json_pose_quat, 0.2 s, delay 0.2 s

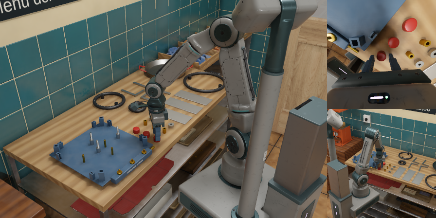R 411 117 30, 0 0 -100, 87 -50 0, 42. Base. Camera -450 825 845, 64 -56 -53, -65 -76 0
{"arm": {"position": [0.411, 0.117, 0.030], "rotation": [0.001, 0.866, 0.499, -0.001], "gripper": 0.042}, "base": [0.000, 0.000, 0.000]}

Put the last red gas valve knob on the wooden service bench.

{"arm": {"position": [0.428, 0.133, 0.126], "rotation": [0.001, 0.913, 0.408, 0.000]}}
